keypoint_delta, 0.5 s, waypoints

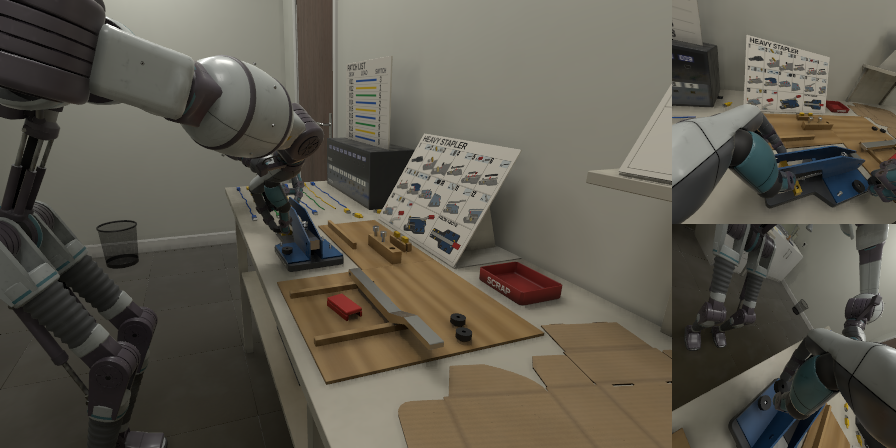R -133 290 932, 18 97 18, -72 0 70, 10, tips 22 37 153, 24 79 155, 9 55 82. L -137 281 1131, 21 71 -67, -95 0 -30, 17, tips 21 -32 153, 23 -84 154, 9 -55 93. Camera 385, 0 30 96, 100 0 0

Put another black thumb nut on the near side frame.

R497518540487500516498500498t501505499i501496499m500500500 L500501500504500502495500499t500500500i500500500m500500500
